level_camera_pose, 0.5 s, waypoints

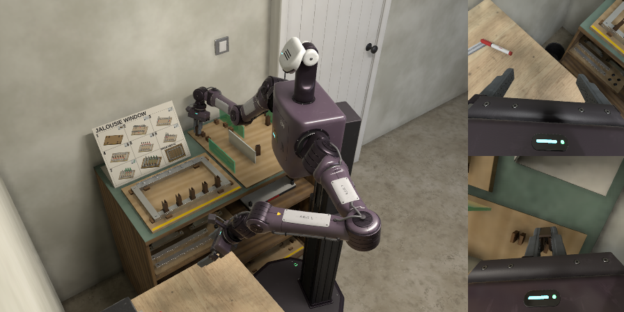R -223 1365 1903, -14 97 -22, -85 0 53, 15. L -112 1159 937, -62 77 17, 27 0 96, 110. Base. Camera 1425, -1 63 78, 100 2 0
R444841726486597478415500553015 L472790484438577517527500596110 B500500500

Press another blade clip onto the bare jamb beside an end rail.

R444835725486597478415500553000
